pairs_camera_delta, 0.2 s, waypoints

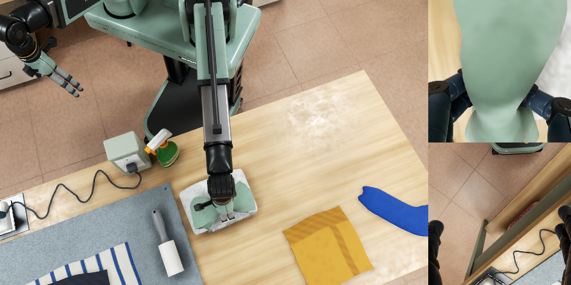R -489 -188 1006, 2 34 94, 91 38 -16, 126, tips 0 -75 146, 12 74 147, -12 74 147. L 27 203 1026, 4 39 92, -33 -86 38, 16, tips 0 16 143, 12 -15 145, -12 -18 145. Camera 2008, -2 -34 -94

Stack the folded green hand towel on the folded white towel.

R: position x=+1 y=+0 z=+0 | L: position x=+0 y=+9 z=+26 rotation rx=-0.1 ry=-0.2 rz=-0.3 grip=-15 thumb thumb_x=+0 thumb_y=-23 thumb_z=-11 index index_x=+0 index_y=+17 index_z=-7 middle middle_x=+0 middle_y=+21 middle_z=-8
